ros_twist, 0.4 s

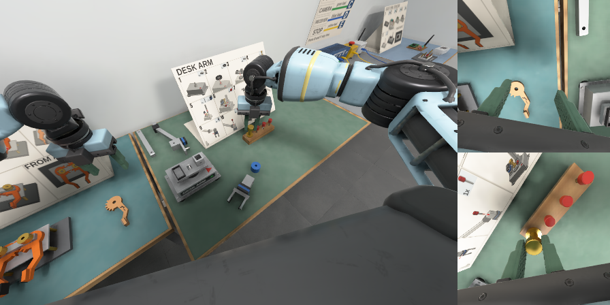R 609 -210 76, 0 0 -100, -29 -96 0, 25. L 507 258 110, -1 0 -100, 2 -100 0, 70. Base. Head -14 52. Camera 194 -18 483, 60 -15 -79, -24 -97 0

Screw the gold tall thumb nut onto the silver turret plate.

right_twist: {linear: {x: -0.025, y: 0.049, z: 0.060}, angular: {x: 0.00, y: 0.00, z: 0.28}}
right_gripper: {position: 0.000}
left_twist: {linear: {x: 0.000, y: 0.000, z: 0.000}, angular: {x: 0.00, y: 0.00, z: 0.00}}
left_gripper: {position: 0.070}
cmd_vel: {linear: {x: 0.000, y: 0.000}, angular: {z: 0.000}}
head: {pan: 0.00, tilt: 0.00}
